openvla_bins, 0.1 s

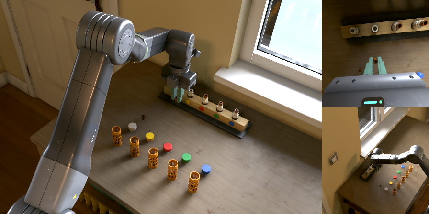R 56 -35 1243, -3 71 70, 81 42 -40, 12. Base. Camera 940, 3 -71 -70

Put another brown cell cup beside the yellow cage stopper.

120 139 125 128 128 128 22 128 128 128
